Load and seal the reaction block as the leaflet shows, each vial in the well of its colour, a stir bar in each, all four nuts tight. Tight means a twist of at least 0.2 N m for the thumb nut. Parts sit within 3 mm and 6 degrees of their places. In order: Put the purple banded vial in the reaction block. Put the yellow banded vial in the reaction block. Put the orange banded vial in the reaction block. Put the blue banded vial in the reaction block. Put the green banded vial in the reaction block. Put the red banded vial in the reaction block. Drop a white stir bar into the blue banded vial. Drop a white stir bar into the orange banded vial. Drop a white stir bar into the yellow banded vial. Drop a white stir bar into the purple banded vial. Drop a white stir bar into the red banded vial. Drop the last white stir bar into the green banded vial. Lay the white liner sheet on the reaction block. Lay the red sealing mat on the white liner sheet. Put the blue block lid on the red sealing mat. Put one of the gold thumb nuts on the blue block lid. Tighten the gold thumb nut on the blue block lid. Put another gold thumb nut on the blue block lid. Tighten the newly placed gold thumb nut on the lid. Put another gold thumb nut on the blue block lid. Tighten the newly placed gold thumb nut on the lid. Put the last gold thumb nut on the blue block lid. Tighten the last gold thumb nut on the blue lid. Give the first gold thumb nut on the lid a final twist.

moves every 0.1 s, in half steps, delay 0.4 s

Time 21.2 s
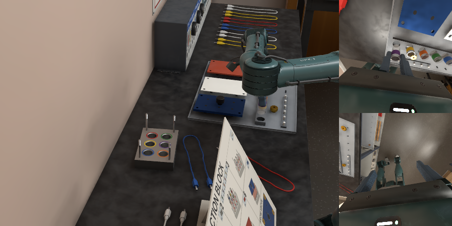C532 R695643661501600500594500535110e761621660 L576699596520598495520501598024e557641524

L399430466500434500500e515488469
L396446452498434502500
L396464438498436502500
L395488424500436502500
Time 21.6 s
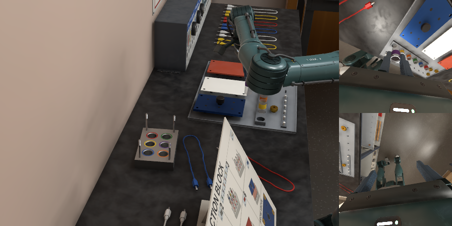C532 R695643661501600500594500535110e761621660 L561680594521598504479500598024e559636519

L401510416500436502500
L406530412500438502500
L410544411500442502500
L411554417498446502500
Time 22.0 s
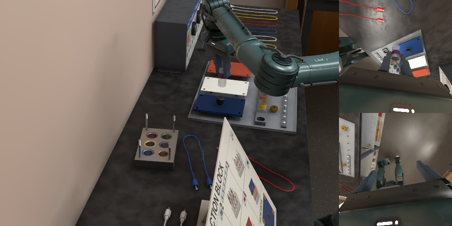C532 R695643661501600500594500535110e761621660 L539670583517598513435501576024e563633511

L409558427498450502500e498510500
L418550449498460502500
L429538469498472502500
L447524484498482502500
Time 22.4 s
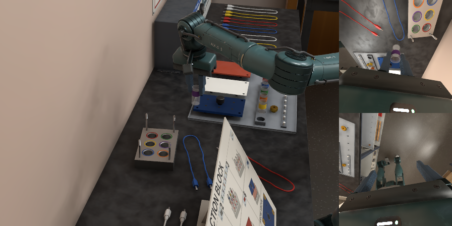C532 R695643661500600500594500535110e761621660 L519677564509598519408501539024e569627503

L468514493500490500500
L486506499
hold
hold
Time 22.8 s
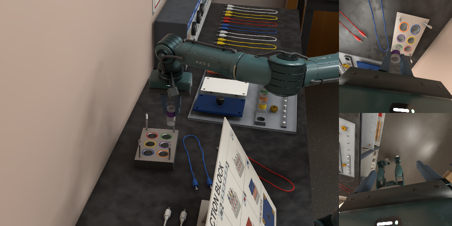C532 R695643661500600500594500535110e761621660 L502686553504598520401501513024e567630506

hold
hold
L500510502
L500524504500500502500
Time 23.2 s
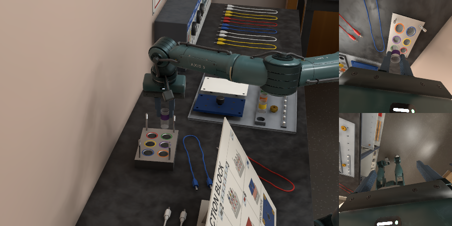C532 R695643661501600500594500535110e761621660 L499687553503598521400501510024e565632508

L500544506
L500556506
L500558504502500500500
L500552502
L500546500
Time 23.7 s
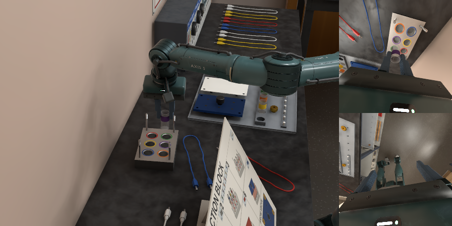C532 R695643661501600500594500535110e761621660 L499690553503598521401501510024e565632508

L500540500
L500532500
L500524500
L500512500
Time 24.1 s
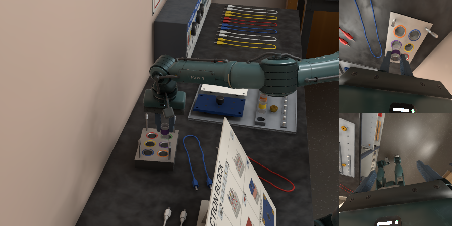C532 R695643661501600500594500535110e761621660 L499701554502598521400500510024e564633510

hold
hold
L500500500500500500515
L500500500500500500510
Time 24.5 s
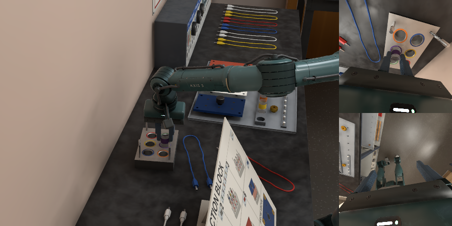C532 R695643661501600500594500535110e761621660 L499709554502598521400500510024e563634511

hold
hold
hold
hold
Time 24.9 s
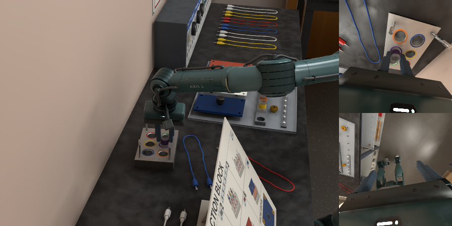C532 R695643661501600500594500535110e761621660 L499709554502598521400500510030e563634511

L500490500
L500478500
L500464500
L502454500
L508452504500502500500
L520456511502506500503
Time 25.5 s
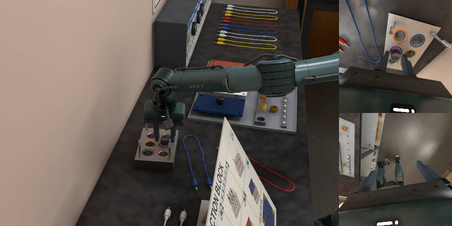C532 R695643661501600500594500535110e761621660 L499708554502598521400500510034e563634511

L547468526504512500500
L574478539506518498500
L596486552508524498500
L606492560508526498500e525492469
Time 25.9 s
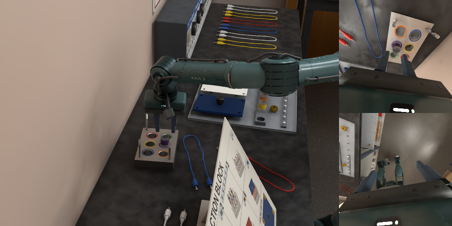C532 R695643661501600500594500535110e761621660 L500699555502598521401500510034e564632509

L611500568508528496500
L609506572510530496500
L607510576510530494500
L605512576510528494500
